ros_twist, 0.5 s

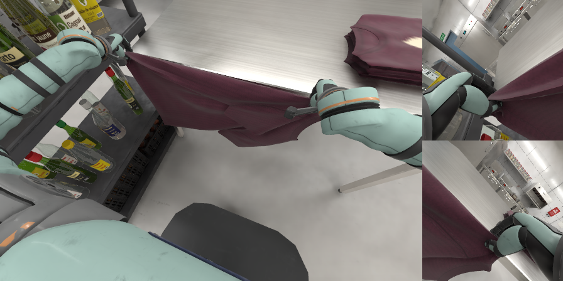R 531 -86 66, 26 0 -97, 97 0 26, 0, tips 13 37 102, 17 49 105, 5 48 105. L 549 524 72, 33 11 -94, -89 -29 -35, 0, tips 16 -34 103, 19 -47 105, 8 -45 105. Base. Head 22 52. Camera 166 30 455, 39 23 -89, 37 -93 -8

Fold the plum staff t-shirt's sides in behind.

right_twist: {linear: {x: 0.002, y: -0.001, z: -0.012}, angular: {x: 0.00, y: 0.02, z: 0.00}}
right_gripper: {position: 0.000}
right_thumb: {thumb_x: 0.000, thumb_y: 0.000, thumb_z: 0.000}
right_index: {index_x: 0.000, index_y: 0.000, index_z: 0.000}
right_middle: {middle_x: 0.000, middle_y: 0.000, middle_z: 0.000}
left_twist: {linear: {x: 0.062, y: 0.008, z: -0.010}, angular: {x: -0.02, y: 0.00, z: 0.00}}
left_gripper: {position: 0.000}
left_thumb: {thumb_x: 0.000, thumb_y: 0.000, thumb_z: 0.000}
left_index: {index_x: 0.000, index_y: 0.000, index_z: 0.000}
left_middle: {middle_x: 0.000, middle_y: 0.000, middle_z: 0.000}
cmd_vel: {linear: {x: 0.000, y: 0.000}, angular: {z: 0.000}}
head: {pan: 0.00, tilt: 0.00}
